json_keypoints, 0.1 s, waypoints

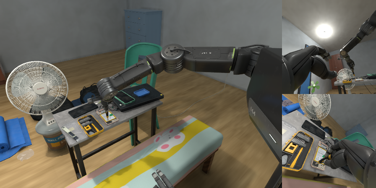R 680 -272 101, -3 -7 -100, 47 -88 5, 6, tips 12 30 104, 20 48 105, 5 49 105, -8 36 46, -19 35 42. L 398 83 110, 53 -82 -19, -42 -7 -90, 41, tips 12 -13 105, 20 -66 106, 5 -66 105, -8 -34 55, -18 -33 50. Camera 416 414 602, 11 -86 -50, -99 -13 0
{"right": {"points": [683.4, -263.4, 221.1, 673.8, -260.9, 100.8, 685.9, -283.5, 102.1], "thumb": [12.4, 30.1, 104.1], "index": [20.2, 48.0, 104.9], "middle": [4.6, 48.8, 104.6], "ring": [-8.1, 36.0, 46.4], "little": [-18.5, 34.8, 42.3]}, "left": {"points": [334.4, 181.6, 131.9, 385.7, 80.5, 82.2, 411.3, 84.8, 137.1], "thumb": [12.4, -12.6, 104.7], "index": [19.8, -65.8, 105.5], "middle": [5.1, -66.2, 105.2], "ring": [-8.4, -33.9, 55.2], "little": [-18.0, -33.1, 49.7]}}

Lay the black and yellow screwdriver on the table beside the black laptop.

{"right": {"points": [683.7, -262.5, 220.8, 675.2, -262.7, 100.7, 684.6, -280.3, 101.7], "thumb": [13.4, 42.5, 100.0], "index": [18.6, 41.1, 102.8], "middle": [5.3, 41.7, 101.6], "ring": [-8.3, 34.4, 48.0], "little": [-18.3, 34.8, 42.2]}, "left": {"points": [334.8, 181.6, 132.4, 386.3, 80.8, 82.1, 411.8, 84.7, 137.1], "thumb": [12.4, -12.7, 104.7], "ring": [-8.4, -33.7, 55.2], "little": [-17.5, -33.1, 48.9]}}
